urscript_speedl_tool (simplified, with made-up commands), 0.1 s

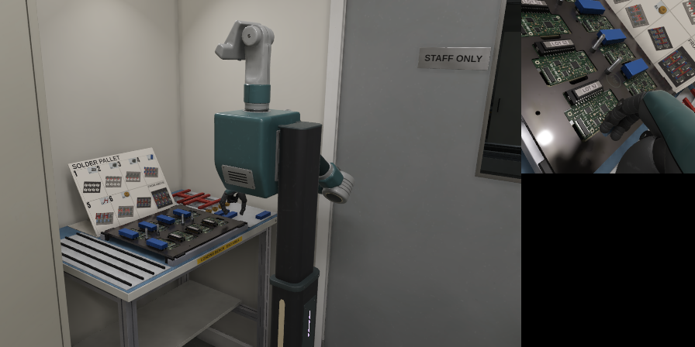R -95 600 1667, -1 100 -1, -99 -1 12, 46, tips 14 16 124, 24 77 125, 6 77 125, -10 40 66, -21 39 59. Base. Camera 669, 1 26 97, 100 -2 0

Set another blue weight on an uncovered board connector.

speedl(in_tool([-0.200, -0.112, 0.011, 0.00, -0.03, 0.76]), a=5)
rq_move(133)
set_thumb([0.000, 0.000, 0.000])
set_index([0.000, 0.000, 0.000])
set_middle([0.000, 0.000, 0.000])
set_ring([0.000, 0.000, 0.000])
set_little([0.000, 0.000, 0.000])
set_base([0.000, 0.000, 0.00])
